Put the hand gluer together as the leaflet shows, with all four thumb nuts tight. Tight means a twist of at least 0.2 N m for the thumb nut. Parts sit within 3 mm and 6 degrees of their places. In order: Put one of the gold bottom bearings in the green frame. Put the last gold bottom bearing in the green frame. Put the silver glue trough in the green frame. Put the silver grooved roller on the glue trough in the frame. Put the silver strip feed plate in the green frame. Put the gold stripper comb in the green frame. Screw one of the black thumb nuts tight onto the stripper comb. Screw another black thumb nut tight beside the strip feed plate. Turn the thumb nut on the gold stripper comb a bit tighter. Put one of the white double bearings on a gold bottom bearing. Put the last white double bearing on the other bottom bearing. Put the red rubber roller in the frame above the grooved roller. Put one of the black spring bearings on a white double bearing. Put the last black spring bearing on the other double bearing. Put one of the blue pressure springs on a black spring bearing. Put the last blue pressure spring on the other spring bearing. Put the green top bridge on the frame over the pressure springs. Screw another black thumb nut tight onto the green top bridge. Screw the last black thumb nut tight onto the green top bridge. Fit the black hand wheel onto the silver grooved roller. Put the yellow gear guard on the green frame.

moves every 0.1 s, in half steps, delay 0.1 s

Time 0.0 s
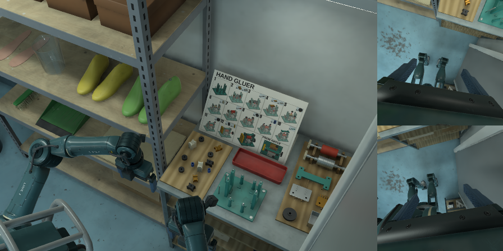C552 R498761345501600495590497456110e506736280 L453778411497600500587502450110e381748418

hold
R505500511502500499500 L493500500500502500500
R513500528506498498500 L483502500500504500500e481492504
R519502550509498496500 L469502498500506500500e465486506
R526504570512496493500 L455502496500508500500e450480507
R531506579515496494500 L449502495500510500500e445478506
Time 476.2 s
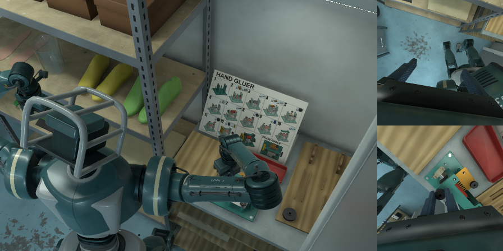C552 R534815434505600498588497547024e544723371 L373748454497600499587502450110e304727448

R500500497500504500500
hold
hold
R500500497498500501514
R500500497498500501509
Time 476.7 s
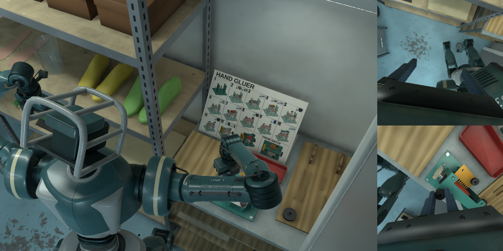C552 R534815434504600498589497545026e544723371 L373748454497600499587502450110e304727448

R499500498500498500500
hold
R500500500500492500500
R500500500500454500500
R500500500500414500500e504514495
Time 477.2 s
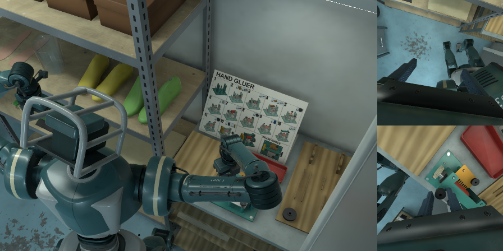C552 R534815435505600499576497565033e544723370 L373748454497600499587502450110e304727448

R500500500500394500500
R501500502500392500500
R500500500500390500500
R500500500500390500500
R500500500500390500500
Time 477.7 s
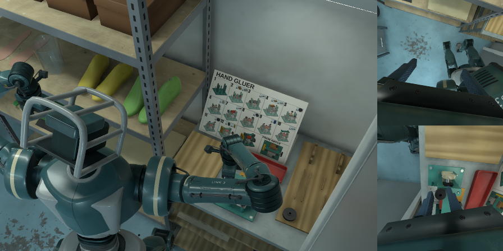C552 R532815437503600503494497600033e545726369 L373748454497600499587502450110e304727448

R500500500500392500500
R500500500500392500500
R500500500500392500500
R500500500500392500500
R500500500500392500500
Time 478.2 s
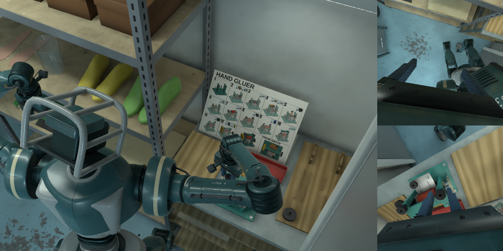C552 R528815437499600504412497548033e545727369 L373748454497600499587502450110e304727448

R500500500500390500500
R500500500500390500500
R500500500501392502500
R500498500501392502500e501508494
R503498500500390500500
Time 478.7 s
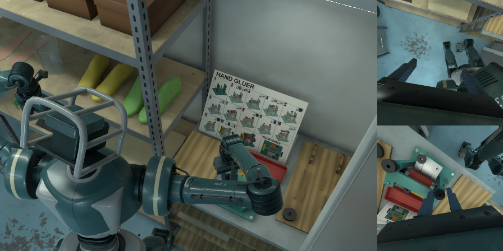C552 R527815434495600502414497449033e546728368 L373748454497600499587502450110e304726448

R500500500500392500500
R500500500500392500500
R500500500500392500500
R500500500500390500500
R500500500500390500500
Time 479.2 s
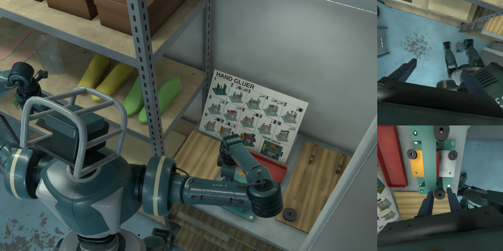C552 R529815431496600497499497400033e546729368 L373748454497600499587502450110e304726448

R500500500500392500500
R500502500500392500500
R500502500500392500500e502510496
R500500500500390500500
R500498500500392500500
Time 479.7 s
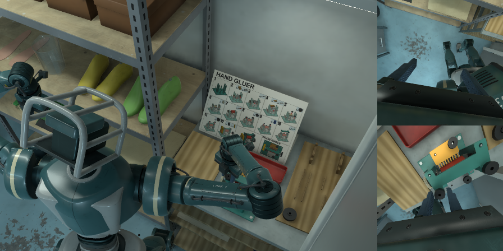C552 R532815431501600496585497447033e546731367 L373748454497600499587502450110e304727448

R500500500500400500500
R500502500500438500500
R500500500500476500500
R500500500
hold
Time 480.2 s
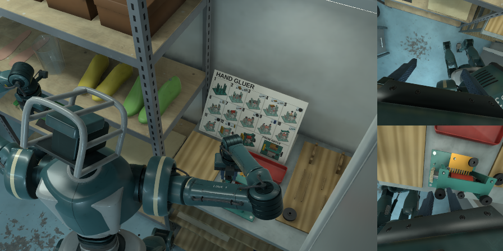C552 R533815432503600496600497494033e546731367 L373748454497600499587502450110e304727448

R500500500500502500495
hold
hold
R500500500500500500495
hold
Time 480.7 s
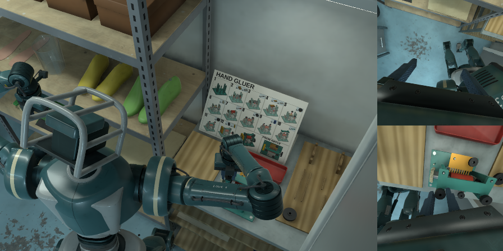C552 R533815432503600496600497493025e546731367 L373748454497600499587502450110e304727448

R500500500500500500495
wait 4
R500500500500546500500
R500500500500590500500
R500500500500606500500
R500500500500610500500
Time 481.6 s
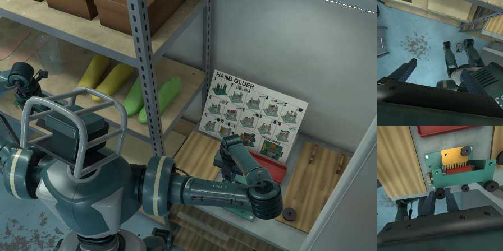C552 R532815431500600496576497435025e546730367 L373748454497600499587502450110e304727448

R500500500500608500500
R500500500500608500500e501504502
R500500500500608500500
R500500500500608500500
R500500500500610500500
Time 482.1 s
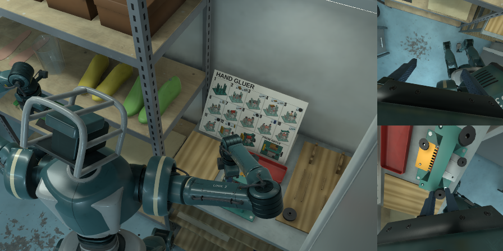C552 R528815431496600497495497400025e546730368 L373748454497600499587502450110e304726448

R500500500500610500500
R502500499500610500500
R500500497500610500500
R500500497500610500500
R500500497500608500500
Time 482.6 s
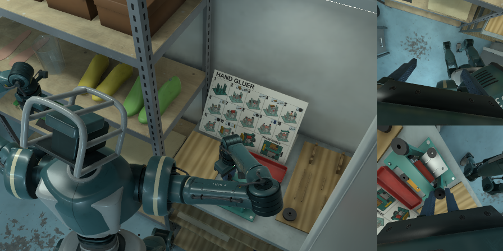C552 R527815434496600502412497453025e546728368 L373748454497600499587502450110e304726448

R500500497500610500500
R499500498498608501500
R499500498498608501500
R499500498500608500500e500502500
R498500497500608500500
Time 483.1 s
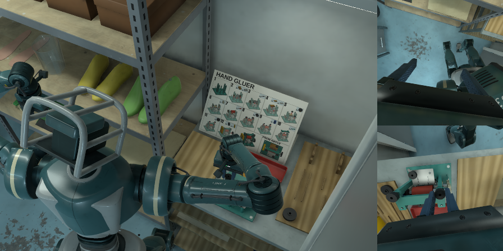C552 R529815437500600505414497551025e546727369 L373748454497600499587502450110e304726448

R498500497500610500500
R499502498498610501500
R500502500498608501505
R500502500500610500500
R502502499500610500500
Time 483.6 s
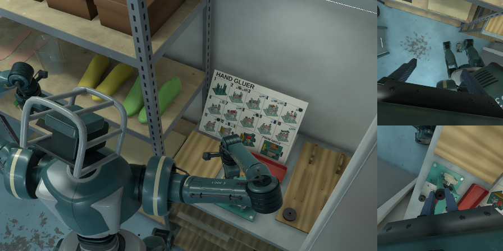C552 R532815437504600503499497600024e545726369 L373748454497600499587502450110e304726448

R502502499500608500500
R502500499500610500500
R500500497500610500500
R500500497500602500500
R500500497500564500500
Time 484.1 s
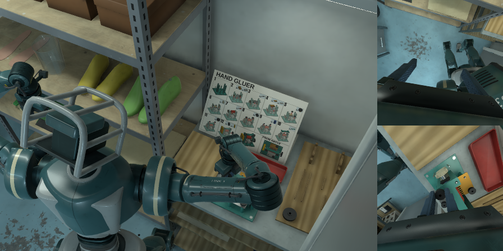C552 R534815435505600499587497549024e545724370 L373748454497600499587502450110e304726448

R500500497500524500500
hold
hold
R500500500500500500500
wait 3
R500500500500500500514
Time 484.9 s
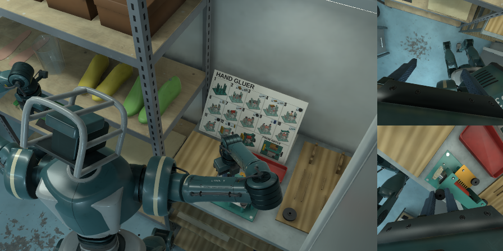C552 R534815434504600498589497545024e545724370 L373748454497600499587502450110e304726448

R500500500500500500510
hold
hold
R500500500500496500500
R500500497500462500500
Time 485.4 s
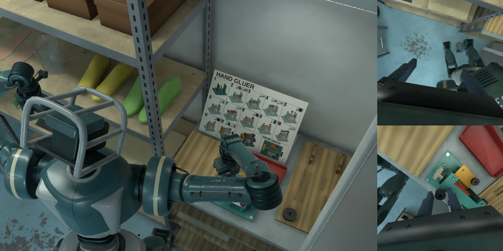C552 R534816434504600498589497546034e545724371 L373748454497600499587502450110e304726448

R500500497500420500500
R500500497500396500500
R500500500500390500500
R501500502500390500500
R501502502500392500500
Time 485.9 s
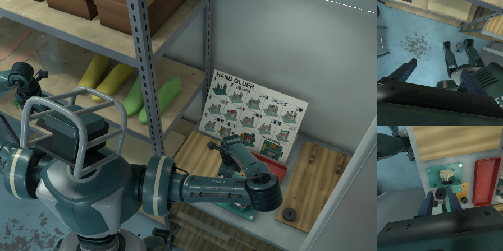C552 R533816437504600502519497598034e545725370 L373748454497600499587502450110e304726448

R500502500500392500500
R500500500500392500500
R500498500500392500500
R500500500502390499500
R499500498502390499500
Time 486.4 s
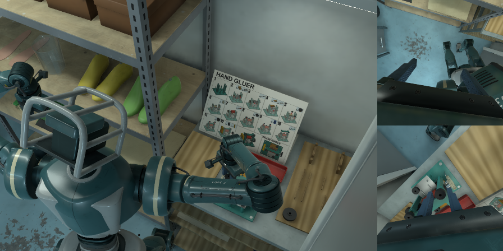C552 R529816437500600505426497567034e545726369 L373748454497600499587502450110e304726448

R499500498500390500500
R500500500500392500500
R501500502500392500500
R501498502500392500500e503512498
R500500500500392500500
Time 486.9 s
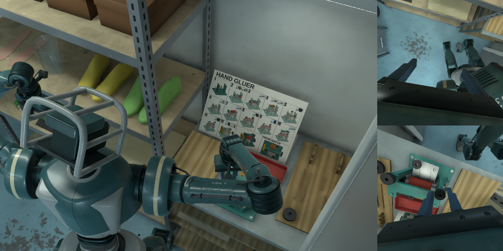C552 R527815434496600502408497462034e546728368 L373748454497600499587502450110e304726448

R500500500500392500500
R498500501500390500500
R500500500500390500500
R500500500500392500500
R500500500500392500500
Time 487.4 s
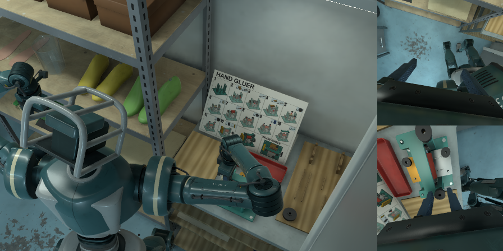C552 R528816431496600498475497403034e546729368 L373748454497600499587502450110e304726448

R500500500500392500500
R502500499500392500500
R502500499500390500500
R500500500500390500500
R500500500500392500500
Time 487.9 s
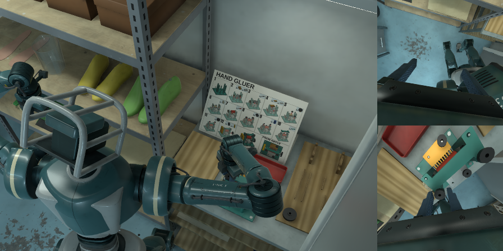C552 R531815431499600496570497428034e546729368 L373748454497600499587502450110e304726448

R500500500499392498500e503512498
R500500500499394498500
R500500500500428500500
R500500500500472500500
hold
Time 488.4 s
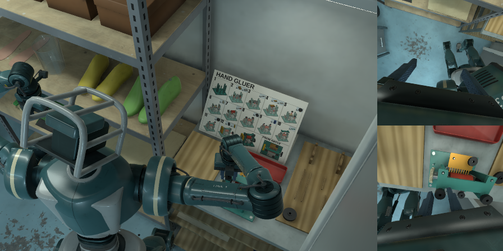C552 R533815432503600496600497493034e546731367 L373748454497600499587502450110e304726448

R500500500500500500500
hold
R500500500500500500495
hold
R500500500500500500495
R500500500500500500495
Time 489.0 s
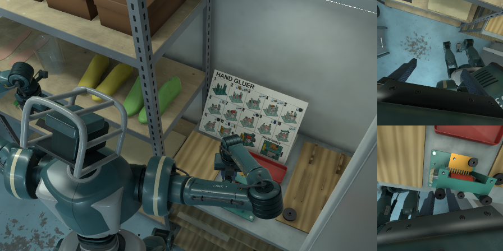C552 R533816432503600496600497493026e546731367 L373748454497600499587502450110e304726448

R500500500500500500495
hold
R500500500500500500495
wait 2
R500500500500546500500
R500500500500592500500
R500500500500608500500
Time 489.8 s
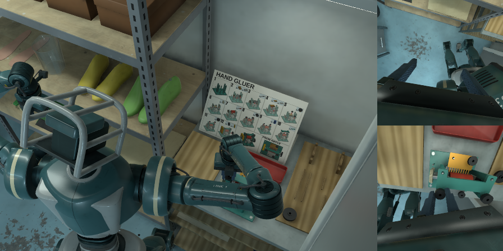C552 R533816432502600496595497470025e546730367 L373748454497600499587502450110e304726448

R500500500500608500500
R500498500500608500500
R500498500500608500500
R500500500500608500500
R500500500500608500500
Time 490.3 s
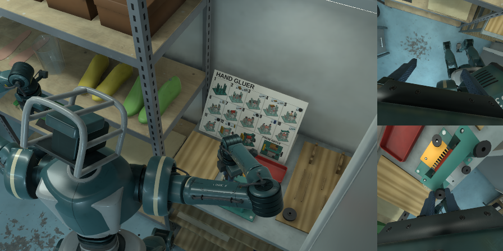C552 R529816431497600496525497403025e546729368 L373748454497600499587502450110e304726448

R500500500500608500500
R499500498500610500500e499500498
R500500500500610500500
R500500500500610500500
R499500498500610500500
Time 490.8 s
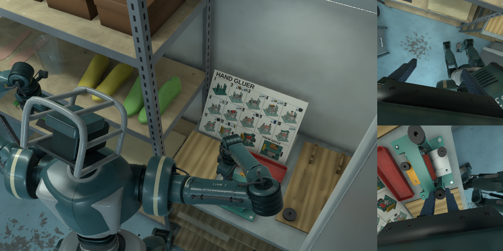C552 R527816433495600500430497429025e546728369 L373748454497600499587502450110e304727448

R499500498500608500500
R499500498500608500500
R499500498500608500500
R499500498500610500500e500500500
R499500498500610500500
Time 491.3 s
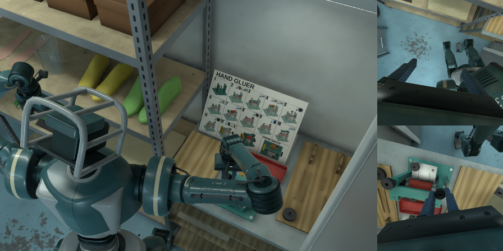C552 R528816437498600504403497523025e545727369 L373748454497600499587502450110e304726448

R500500497500608500500
R500500497500608500500
R499500498498608501500
R499500498498610501500
R499500498500608500500
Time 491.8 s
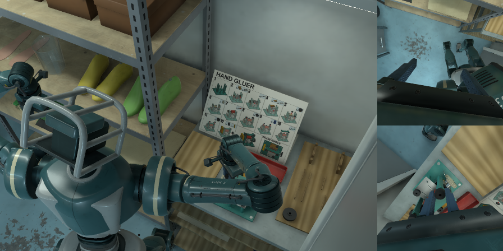C552 R531816438502600504469497595025e545726370 L373748454497600499587502450110e304726448

R499500498500608500500
R499500498500610500500
R499500498500610500500e500500500
R499500498500608500500
R499500498500600500500
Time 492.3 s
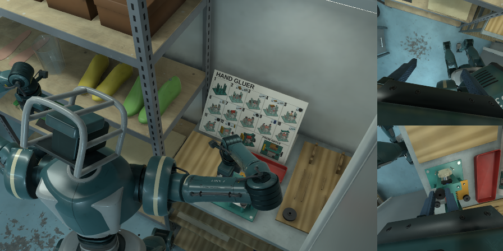C552 R534816435505600500565497576025e545724370 L373748454497600499587502450110e304726448

R499500498500564500500
hold
R499500498500504500500
hold
hold
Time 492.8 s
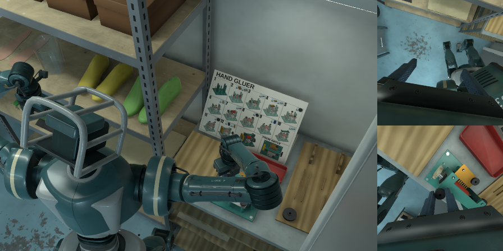C552 R534816434505600498589497545025e545724370 L373748454497600499587502450110e304726448

R499500498500498500514
R499500498500498500508
hold
hold
R501500502500492500500
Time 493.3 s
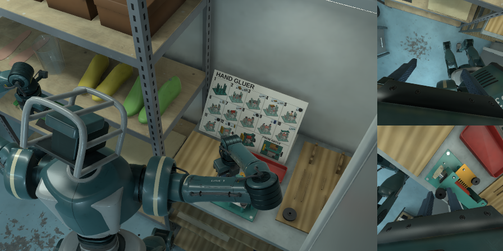C552 R534816434505600498589497546033e545724370 L373748454497600499587502450110e304726448

R501500502500454500500
R501500502500414500500
R500500500500394500500
R500500500500392500500
R500498500500392500500
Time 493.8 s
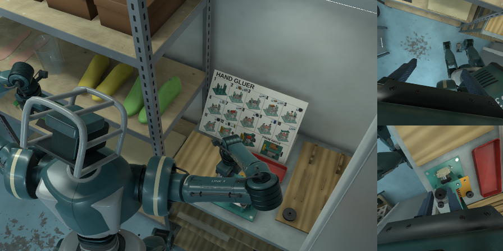C552 R533816436505600501544497590033e545725370 L373748454497600499587502450110e304726448

R500500500500392500500
R500500500500390500500
R500500500500390500500
R500500500500392500500
R500500500500390500500
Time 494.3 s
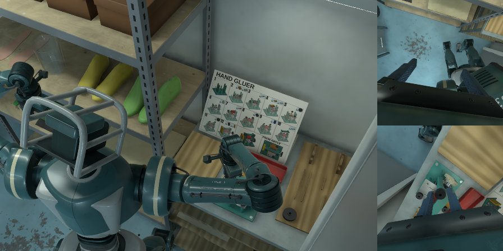C552 R530816438501600505446497584033e545726369 L373748454497600499587502450110e304726448

R500500500500392500500
R500500500500390500500e504512495
R500500500500390500500
R502500499500390500500
R502500499500392500500
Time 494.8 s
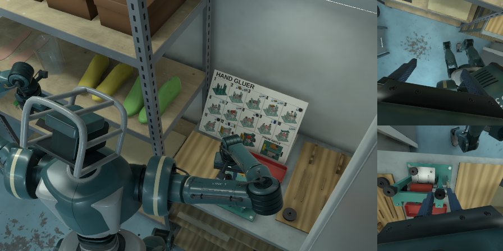C552 R527816436497600504400497498033e546728368 L373748454497600499587502450110e304726448

R500498500500392500500
R498500501500392500500
R498500501500390500500
R500500500500392500500
R500500500500390500500
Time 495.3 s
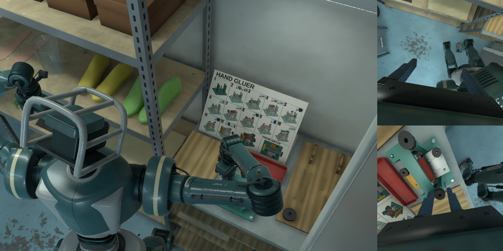C552 R527816432495600499450497413033e546728368 L373748454497600499587502450110e304726448

R500502500500392500500
R499502498500392500500
R499500498500390500500
R500500500500390500500e502510496
R501500502500392500500
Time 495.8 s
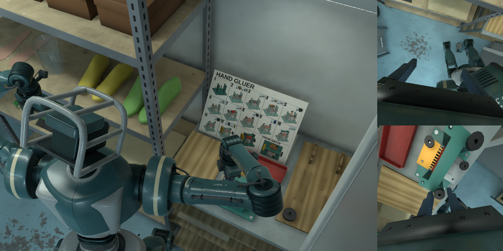C552 R530816430498600496549497413033e546729367 L373748454497600499587502450110e304726448

R501500502500392500500
R500500500500392500500
R500500500500398500500
R500500500499436498500
hold
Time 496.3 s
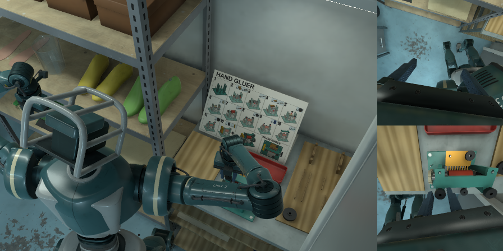C552 R533816432502600496599497489033e546730367 L373748454497600499587502450110e304726448

R500500500
hold
R500500500500500500495
hold
R500500500500500500495
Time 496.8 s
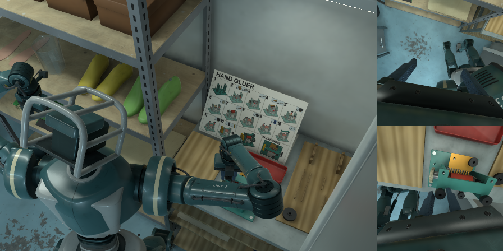C552 R533816432503600496600496493028e546730368 L373748454497600499587502450110e304726448

R500500500501500502495
R500500500501500502495
hold
R500500500500500500495
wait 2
R500500500500546500500
R500500500500592500500
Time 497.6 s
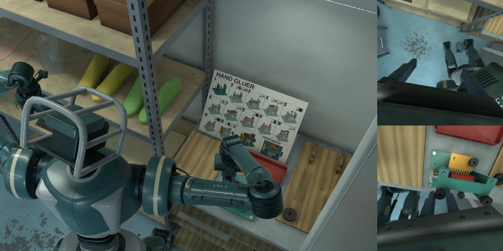C552 R533816432503600496599497489025e546730367 L373748454497600499587502450110e304726448

R500500500500608500500
R500500500500608500500
R500500500500608500500
R500500500500610500500
R500500500500608500500e502504499
